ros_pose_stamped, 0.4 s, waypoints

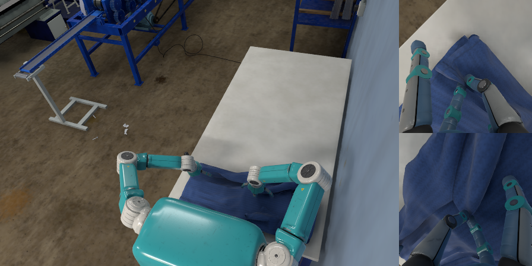R 454 -103 99, 23 0 -97, -97 3 -23, 0, tips 0 -2 124, 76 0 122, 0 10 126, -75 0 122. L 504 241 46, 41 -1 -91, 91 -2 41, 0, tips 0 7 126, 80 0 121, 0 -6 128, -81 0 120. Base. Camera -335 -261 1425, 59 32 -74, 37 -92 -11
right_pose: {position: {x: 0.4537, y: -0.1026, z: 0.0986}, orientation: {x: -0.693, y: 0.712, z: -0.078, w: 0.083}}
right_gripper: {position: 0.0000}
right_thumb: {thumb_x: 0.0000, thumb_y: -0.0017, thumb_z: 0.1245}
right_index: {index_x: 0.0758, index_y: 0.0000, index_z: 0.1217}
right_middle: {middle_x: 0.0000, middle_y: 0.0103, middle_z: 0.1256}
right_ring: {ring_x: -0.0752, ring_y: 0.0000, ring_z: 0.1215}
left_pose: {position: {x: 0.5036, y: 0.2415, z: 0.0465}, orientation: {x: 0.700, y: 0.683, z: 0.145, w: 0.152}}
left_gripper: {position: 0.0000}
left_thumb: {thumb_x: 0.0000, thumb_y: 0.0070, thumb_z: 0.1258}
left_index: {index_x: 0.0799, index_y: 0.0000, index_z: 0.1206}
left_middle: {middle_x: 0.0000, middle_y: -0.0062, middle_z: 0.1278}
left_ring: {ring_x: -0.0806, ring_y: 0.0000, ring_z: 0.1202}
base: {forward: 0.0000, left: 0.0000, turn_left: 0.000}

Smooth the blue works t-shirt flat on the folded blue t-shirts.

right_pose: {position: {x: 0.4368, y: -0.1016, z: 0.0897}, orientation: {x: -0.693, y: 0.712, z: -0.078, w: 0.086}}
right_gripper: {position: 0.0003}
right_thumb: {thumb_x: 0.0000, thumb_y: 0.0128, thumb_z: 0.1156}
right_index: {index_x: 0.0763, index_y: 0.0000, index_z: 0.1216}
right_middle: {middle_x: 0.0000, middle_y: -0.0129, middle_z: 0.1109}
right_ring: {ring_x: -0.0749, ring_y: 0.0000, ring_z: 0.1217}
left_pose: {position: {x: 0.4896, y: 0.2405, z: 0.0364}, orientation: {x: 0.697, y: 0.680, z: 0.156, w: 0.164}}
left_thumb: {thumb_x: 0.0000, thumb_y: -0.0106, thumb_z: 0.1154}
left_index: {index_x: 0.0841, index_y: 0.0000, index_z: 0.1174}
left_middle: {middle_x: 0.0000, middle_y: 0.0200, middle_z: 0.1134}
left_ring: {ring_x: -0.0851, ring_y: 0.0000, ring_z: 0.1175}
